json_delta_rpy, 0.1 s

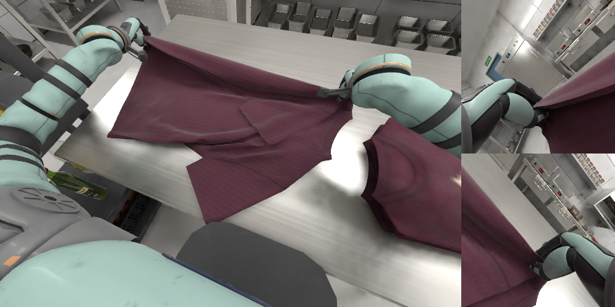R 602 -84 46, 14 0 -99, 99 -1 14, 0, tips 13 37 102, 17 49 105, 5 48 105. L 618 530 97, 52 14 -84, -81 -22 -54, 0, tips 16 -34 103, 19 -47 105, 8 -45 105. Base. Head 22 52. Camera 167 30 455, 39 23 -89, 37 -93 -8

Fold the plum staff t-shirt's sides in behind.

{"right": {"position": {"x": 8.2, "y": 0.2, "z": -1.4}, "rotation": {"roll": -0.1, "pitch": 0.8, "yaw": 0.0}}, "left": {"position": {"x": 0.7, "y": 0.0, "z": 0.8}, "rotation": {"roll": 0.1, "pitch": -0.7, "yaw": -0.2}, "grip": 0.01}}
